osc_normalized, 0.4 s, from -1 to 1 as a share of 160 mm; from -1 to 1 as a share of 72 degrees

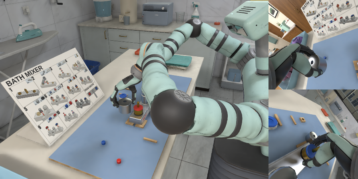R 548 -89 76, 0 0 -100, 35 -94 0, 50, tips 12 8 105, 20 71 106, 5 71 105. L 547 217 185, 0 0 -100, -79 -61 0, 43, tips 11 -12 104, 19 -66 105, 5 -69 105. Base. Camera 264 759 587, 36 -79 -50, -92 -40 -3

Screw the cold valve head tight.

[-0.005, -0.006, 0.001, 0.005, -0.002, 0.595, -0.26, 0.000, 0.000, 0.000, 0.000, 0.000, 0.000, 0.000, 0.000, 0.000, 0.001, -0.003, 0.000, 0.000, 0.000, 0.000, 0.30, 0.008, -0.002, -0.002, 0.000, 0.000, 0.000, 0.000, 0.000, 0.000, 0.000, 0.000, 0.000]
